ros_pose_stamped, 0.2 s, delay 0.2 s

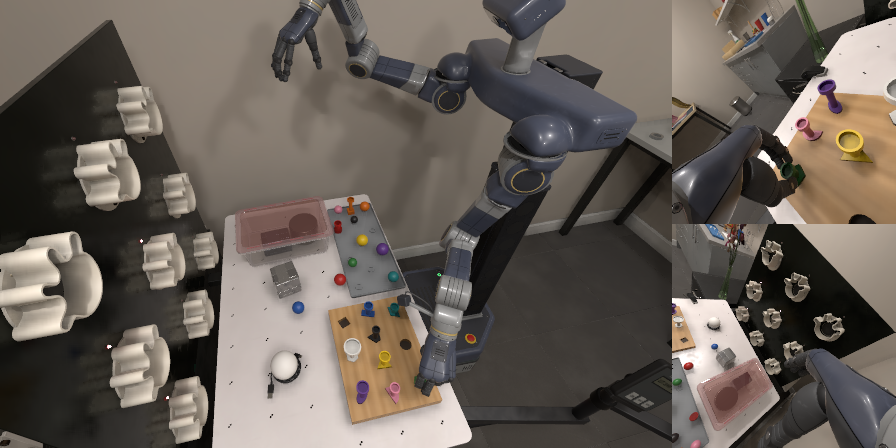R 552 -151 571, 0 0 -100, 85 52 0, 96, tips 15 -12 123, 21 106 124, 4 106 125, -13 107 122, -28 104 102. L 372 493 57, 5 2 -100, -46 -89 -4, 17, tips 16 -30 124, 23 -62 125, 6 -62 124, -10 -43 56, -22 -42 51. Base. Camera 605 750 881, -10 -70 -70, -99 17 -3
right_pose: {position: {x: 0.5521, y: -0.1506, z: 0.5707}, orientation: {x: -0.489, y: -0.872, z: 0.000, w: 0.002}}
right_gripper: {position: 0.0960}
right_thumb: {thumb_x: 0.0150, thumb_y: -0.0120, thumb_z: 0.1231}
right_index: {index_x: 0.0211, index_y: 0.1056, index_z: 0.1242}
right_middle: {middle_x: 0.0040, middle_y: 0.1062, middle_z: 0.1253}
right_ring: {ring_x: -0.0125, ring_y: 0.1067, ring_z: 0.1216}
right_little: {little_x: -0.0281, little_y: 0.1044, little_z: 0.1022}
left_pose: {position: {x: 0.3717, y: 0.4926, z: 0.0567}, orientation: {x: -0.971, y: 0.237, z: -0.020, w: 0.016}}
left_gripper: {position: 0.0174}
left_thumb: {thumb_x: 0.0160, thumb_y: -0.0299, thumb_z: 0.1245}
left_index: {index_x: 0.0230, index_y: -0.0624, index_z: 0.1253}
left_middle: {middle_x: 0.0065, middle_y: -0.0622, middle_z: 0.1243}
left_ring: {ring_x: -0.0105, ring_y: -0.0426, ring_z: 0.0555}
left_little: {little_x: -0.0222, little_y: -0.0420, little_z: 0.0508}
base: {forward: 0.0000, left: 0.0000, turn_left: 0.000}

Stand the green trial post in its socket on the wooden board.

right_pose: {position: {x: 0.5519, y: -0.1504, z: 0.5708}, orientation: {x: -0.489, y: -0.872, z: 0.000, w: 0.002}}
right_thumb: {thumb_x: 0.0149, thumb_y: -0.0119, thumb_z: 0.1231}
left_pose: {position: {x: 0.3711, y: 0.4920, z: 0.0589}, orientation: {x: -0.971, y: 0.237, z: -0.020, w: 0.016}}
left_gripper: {position: 0.0232}
left_thumb: {thumb_x: 0.0159, thumb_y: -0.0262, thumb_z: 0.1245}
left_index: {index_x: 0.0225, index_y: -0.0658, index_z: 0.1256}
left_middle: {middle_x: 0.0065, middle_y: -0.0656, middle_z: 0.1246}
left_ring: {ring_x: -0.0107, ring_y: -0.0428, ring_z: 0.0553}
left_little: {little_x: -0.0217, little_y: -0.0421, little_z: 0.0507}
base: {forward: 0.0001, left: 0.0000, turn_left: 0.000}
